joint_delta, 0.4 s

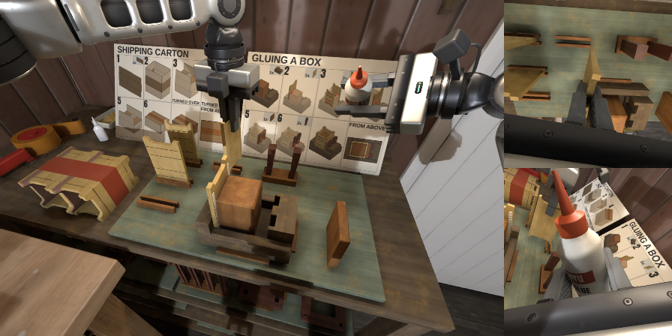R joints 47 24 -19 100 83 -69 107, 530 -54 265, 36 89 -28, 73 -8 68, 39. L joints 109 33 -101 82 106 -92 39, 502 161 193, 0 -1 -100, -16 -99 1, 7. Torso joints 432. Base. Head 14 42. Camera 121 20 432, 72 18 -67, 24 -97 0

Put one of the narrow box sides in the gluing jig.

R503500500500500499503498 L502489504505504498338493 T498 B500500500
